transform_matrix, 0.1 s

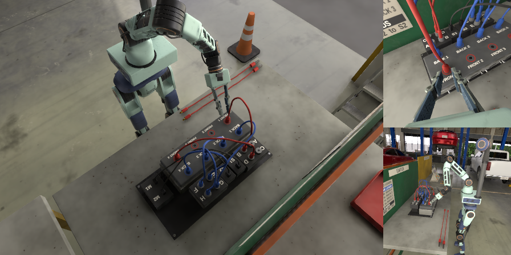R 460 157 174, 64 -21 -74, -26 -97 5, 28. Base. Camera 881 -370 1161, -39 31 -87, 63 78 -1
matrix: 0.722 -0.257 0.642 0.460 -0.157 -0.965 -0.209 0.157 0.674 0.050 -0.737 0.174; gripper: 0.028
base: 0.000 0.000 0.000

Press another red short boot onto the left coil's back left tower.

matrix: 0.781 -0.213 0.587 0.443 -0.060 -0.961 -0.269 0.159 0.622 0.175 -0.763 0.189
